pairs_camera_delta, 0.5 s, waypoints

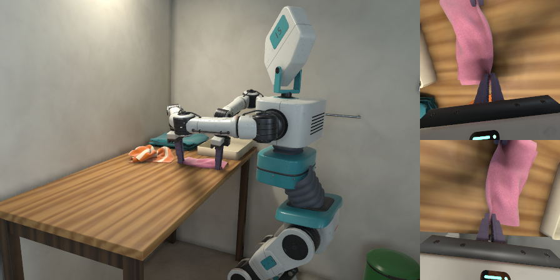R 39 128 1526, -6 91 40, 37 -35 86, 7. L -145 103 1592, 10 94 34, -37 35 -86, 7. Base. Camera 1290, 4 -97 -23

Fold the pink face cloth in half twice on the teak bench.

R: position x=+1 y=-30 z=-2 rotation rx=-0.3 ry=+0.1 rz=+0.0 grip=+1 | L: position x=+1 y=-25 z=-1 rotation rx=-0.3 ry=+0.3 rz=-0.3 grip=-2 | base forward=+1 left=+0 turn_left=+0.0
